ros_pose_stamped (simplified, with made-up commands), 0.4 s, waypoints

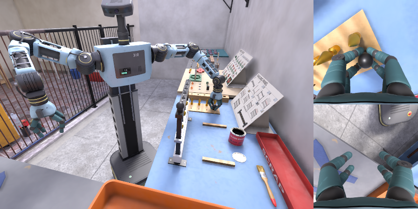R 272 -458 222, 0 0 -100, 18 98 0, 59, tips 19 -38 131, 19 37 131, -19 37 131, -19 -37 131. L 322 570 28, 0 0 -100, 97 23 0, 4, tips 18 9 131, 19 -11 130, -19 -10 131, -19 17 131. Base. Camera 970 -341 618, -76 45 -47, 53 85 -3
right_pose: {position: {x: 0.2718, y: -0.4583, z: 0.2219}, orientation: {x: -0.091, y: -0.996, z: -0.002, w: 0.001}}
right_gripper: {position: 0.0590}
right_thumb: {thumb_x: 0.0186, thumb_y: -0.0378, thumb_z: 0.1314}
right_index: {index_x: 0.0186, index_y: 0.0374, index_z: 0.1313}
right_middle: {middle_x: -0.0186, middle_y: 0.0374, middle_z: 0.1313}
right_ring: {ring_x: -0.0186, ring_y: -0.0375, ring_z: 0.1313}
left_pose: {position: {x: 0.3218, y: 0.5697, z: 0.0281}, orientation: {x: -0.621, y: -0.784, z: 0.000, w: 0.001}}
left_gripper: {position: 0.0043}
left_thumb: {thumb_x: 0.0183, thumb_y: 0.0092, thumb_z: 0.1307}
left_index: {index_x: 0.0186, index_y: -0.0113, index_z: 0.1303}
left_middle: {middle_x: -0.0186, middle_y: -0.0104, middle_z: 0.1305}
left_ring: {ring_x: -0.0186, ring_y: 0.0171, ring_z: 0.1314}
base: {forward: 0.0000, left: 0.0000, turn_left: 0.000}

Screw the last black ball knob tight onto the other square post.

right_pose: {position: {x: 0.2722, y: -0.4574, z: 0.2223}, orientation: {x: -0.091, y: -0.996, z: -0.002, w: 0.000}}
right_gripper: {position: 0.0592}
right_thumb: {thumb_x: 0.0186, thumb_y: -0.0380, thumb_z: 0.1314}
right_index: {index_x: 0.0186, index_y: 0.0378, index_z: 0.1313}
right_middle: {middle_x: -0.0186, middle_y: 0.0378, middle_z: 0.1313}
right_ring: {ring_x: -0.0186, ring_y: -0.0378, ring_z: 0.1313}
left_pose: {position: {x: 0.3216, y: 0.5706, z: 0.0392}, orientation: {x: -0.621, y: -0.784, z: 0.001, w: 0.002}}
left_gripper: {position: 0.0000}
left_thumb: {thumb_x: 0.0186, thumb_y: -0.0084, thumb_z: 0.1218}
left_index: {index_x: 0.0186, index_y: 0.0133, index_z: 0.1167}
left_middle: {middle_x: -0.0186, middle_y: 0.0151, middle_z: 0.1164}
left_ring: {ring_x: -0.0186, ring_y: -0.0147, ring_z: 0.1156}
base: {forward: 0.0000, left: 0.0001, turn_left: 0.000}
